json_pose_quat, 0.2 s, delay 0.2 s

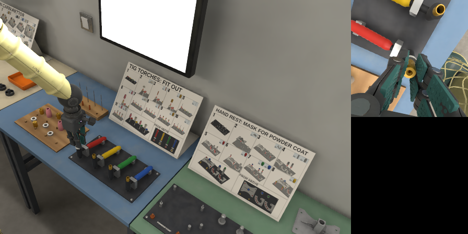R 564 -249 112, 1 0 -100, -99 -17 -1, 14. Base. Camera 21 -1010 1026, 66 39 -64, 57 -81 10
{"arm": {"position": [0.564, -0.249, 0.112], "rotation": [0.002, -0.765, 0.644, -0.006], "gripper": 0.014}, "base": [0.000, 0.000, 0.000]}

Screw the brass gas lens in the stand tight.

{"arm": {"rotation": [0.002, -0.758, 0.652, -0.006], "gripper": 0.000}}
